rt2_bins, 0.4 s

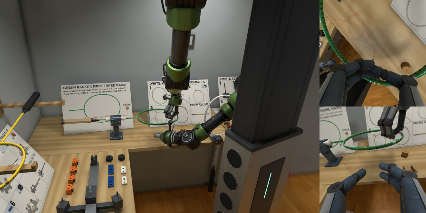R 406 79 882, 89 -24 -39, -28 -96 -5, 29, tips 0 -24 145, 12 22 146, -12 22 146. L 510 -26 899, -13 32 -94, 35 -87 -34, 0, tips 0 4 129, 12 -5 131, -12 -5 131. Base. Camera -555 660 1561, 79 -45 -42, -49 -87 3

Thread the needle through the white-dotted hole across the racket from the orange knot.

0 128 128 128 128 128 128 197 128 128 128 128 128 128 128 128 128 127 127 128 128 128 128 255 128 128 128 128 128 128 128 128 128 128 128 128
